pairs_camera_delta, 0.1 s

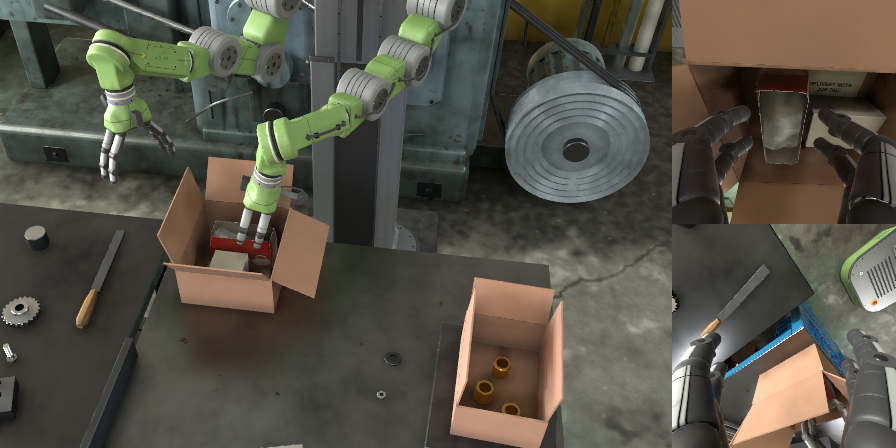R -430 -138 1660, 7 80 60, 71 -46 54, 126, tips 18 -74 147, 18 74 147, -18 74 147, -18 -74 147. L -177 8 1636, -26 66 70, -13 70 -71, 70, tips 18 43 146, 18 -43 146, -18 -43 146, -18 42 146. Camera 1243, 1 -72 -69

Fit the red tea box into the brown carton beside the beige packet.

R: position x=+20 y=-7 z=+37 rotation rx=-6.1 ry=+11.1 rz=+3.6 thumb thumb_x=+0 thumb_y=+1 thumb_z=+0 index index_x=+0 index_y=+0 index_z=+0 middle middle_x=+0 middle_y=+0 middle_z=+0 ring ring_x=+0 ring_y=+0 ring_z=+0 | L: position x=+12 y=-26 z=-33 grip=+11 thumb thumb_x=+0 thumb_y=+8 thumb_z=+0 index index_x=+0 index_y=-7 index_z=+0 middle middle_x=+0 middle_y=-7 middle_z=+0 ring ring_x=+0 ring_y=+8 ring_z=+0
